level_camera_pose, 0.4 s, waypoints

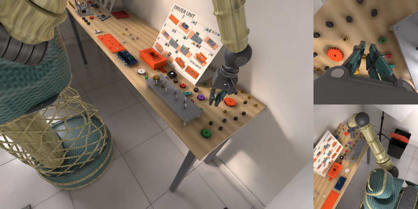R 299 505 486, 0 100 1, -97 0 24, 14. Base. Camera 568, 5 75 66, 100 -7 0
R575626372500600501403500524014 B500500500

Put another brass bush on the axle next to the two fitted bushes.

R537610376500600500400500509000
